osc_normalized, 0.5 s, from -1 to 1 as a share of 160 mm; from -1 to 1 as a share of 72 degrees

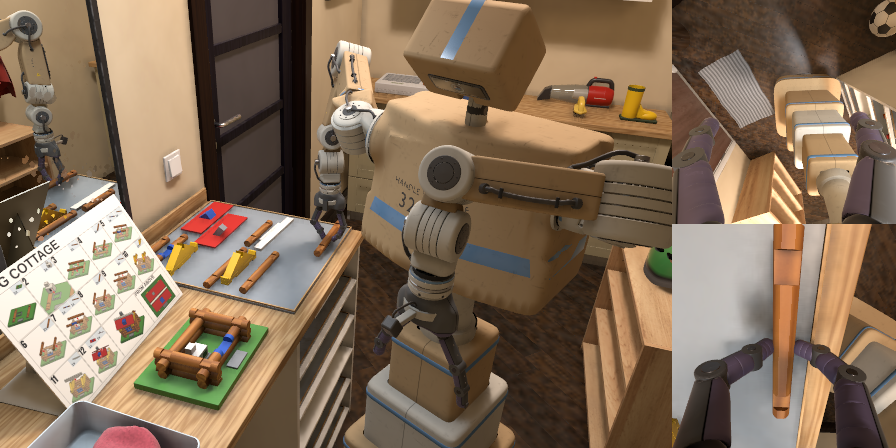R -118 -491 35, 0 0 -100, -41 91 0, 16, tips 0 -17 145, 0 16 146. L 374 163 273, 0 0 -100, 0 -100 0, 126, tips 0 75 146, 0 -74 147. Base. Camera 908 480 841, -65 -60 -48, -69 72 3

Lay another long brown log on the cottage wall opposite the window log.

[-0.001, -0.002, 0.084, 0.000, 0.000, 0.000, 0.98, 0.000, 0.000, 0.000, 0.000, 0.000, 0.000, 0.000, 0.000, 0.000, 0.000, 0.000, 0.000, -1.00, 0.000, 0.000, 0.000, 0.000, 0.000, 0.000, 0.000, 0.000, 0.000]
